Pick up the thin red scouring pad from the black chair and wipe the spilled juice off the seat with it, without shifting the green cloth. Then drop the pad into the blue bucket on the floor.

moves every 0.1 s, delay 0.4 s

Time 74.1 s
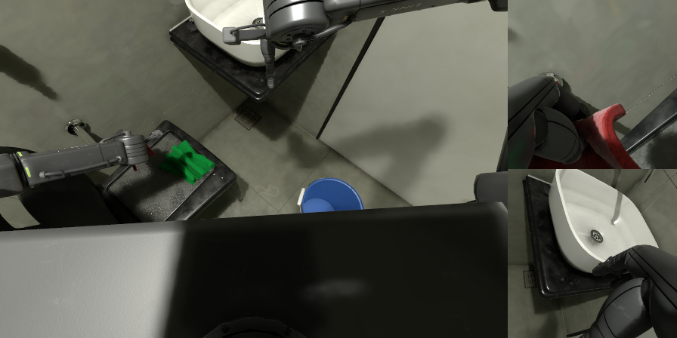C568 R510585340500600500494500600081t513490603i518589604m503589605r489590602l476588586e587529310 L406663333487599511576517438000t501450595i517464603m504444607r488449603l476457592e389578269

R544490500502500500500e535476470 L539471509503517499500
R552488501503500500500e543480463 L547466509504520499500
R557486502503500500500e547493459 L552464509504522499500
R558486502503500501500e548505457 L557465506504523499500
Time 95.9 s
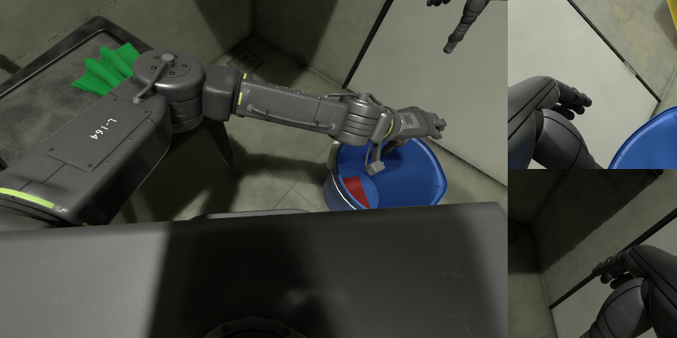C568 R581566344499599514494486599081t513490603i518589604m503589605r489590602l476588586e627542255 L583604307548588508414548486081t513511603i517410604m504410606r489410602l476413586e468567308

L490468495
L494478496
L497488498
hold
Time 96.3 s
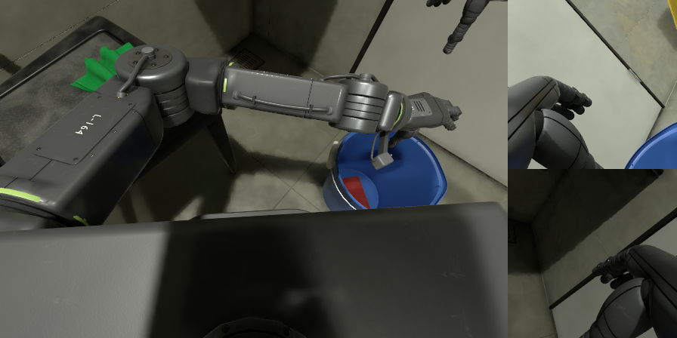C568 R581566344499599514494486599081t513490603i518589604m503589605r489590602l476588586e627542255 L578591304548587508414548486081t513511603i517410604m504410606r489410602l476413586e463565309

hold
hold
hold
hold
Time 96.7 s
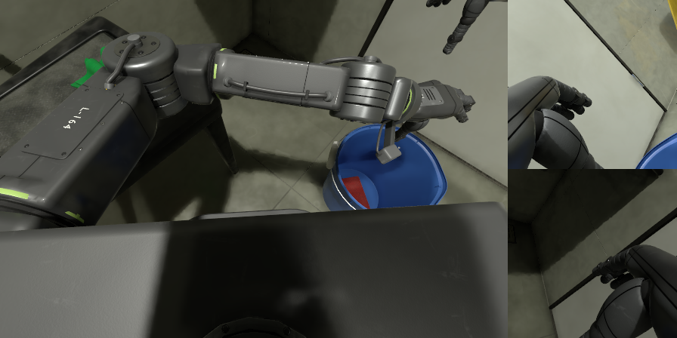C568 R581567344499599514494486599081t513490603i518589604m503589605r489590602l476588586e627542255 L577585304548588508414548486081t513511603i517410604m504410606r489410602l476413586e462562310

L499499499
hold
hold
hold
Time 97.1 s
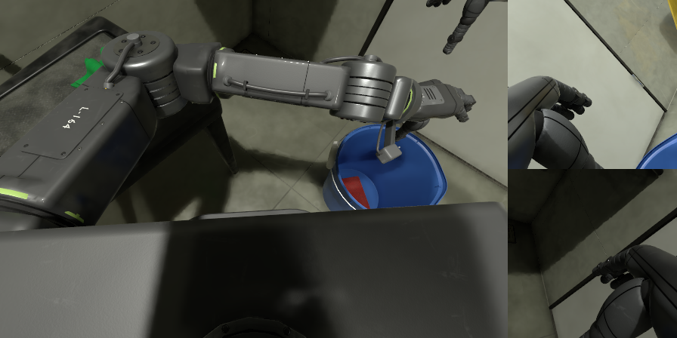C568 R581567344499599514494486599081t513490603i518589604m503589605r489590602l476588586e627542255 L577585304548588508414548486081t513511603i517410604m504410606r489410602l476413586e462562310

hold
hold
hold
hold
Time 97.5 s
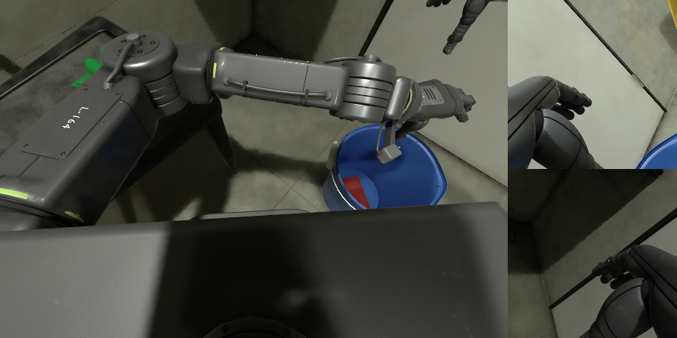C568 R581567344499599514494486599081t513490603i518589604m503589605r489590602l476588586e627542255 L577585303548588508414548486081t513511603i517410604m504410606r489410602l476413586e462562310

done
